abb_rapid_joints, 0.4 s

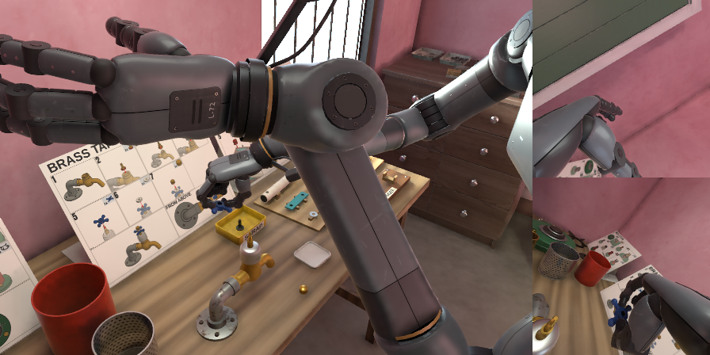R joints 19 38 -38 104 12 -46 35, 629 -134 182, 29 6 -96, 90 33 29, 8, tips 17 29 107, 25 61 110, 6 45 64, -13 42 57. L joints 26 13 -8 123 -33 -60 128, 621 245 625, 93 -33 17, -33 -94 -2, 96, tips 17 13 122, 29 -106 123, 6 -107 125, -18 -107 121. Torso joints 784. Base. Camera 408 544 721, 14 -82 -55, -98 -18 0
T_ROB_R: MoveAbsJ [19.1,38.1,-38.3,103.8,11.7,-46.1,35.2], vmax, fine, tool0;
T_ROB_R: g_MoveTo 7.9;
T_ROB_R: Set_thumb [16.8,28.5,107.4];
T_ROB_R: Set_index [25.2,61.2,109.6];
T_ROB_R: Set_middle [5.6,44.6,63.8];
T_ROB_R: Set_ring [-13.4,41.7,57.0];
T_ROB_L: MoveAbsJ [25.7,13.2,-7.8,122.8,-33.2,-59.9,127.9], vmax, fine, tool0;
T_ROB_L: g_MoveTo 96.0;
T_ROB_L: Set_thumb [16.9,12.6,122.0];
T_ROB_L: Set_index [29.1,-106.0,123.5];
T_ROB_L: Set_middle [5.6,-106.9,124.6];
T_ROB_L: Set_ring [-18.0,-107.0,121.0];
Set_torso [783.8];
Set_base [0.0,0.0,0.0];

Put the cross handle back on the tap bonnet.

T_ROB_R: MoveAbsJ [21.3,33.2,-40.2,114.7,11.1,-74.0,45.9], vmax, fine, tool0;
T_ROB_R: g_MoveTo 0.0;
T_ROB_R: Set_thumb [17.6,33.8,105.2];
T_ROB_R: Set_index [24.3,53.5,105.9];
T_ROB_R: Set_middle [5.6,45.0,63.7];
T_ROB_R: Set_ring [-13.2,41.2,57.2];
T_ROB_L: MoveAbsJ [25.9,13.2,-7.8,122.8,-33.1,-60.1,127.8], vmax, fine, tool0;
Set_base [0.0,-0.1,0.0];
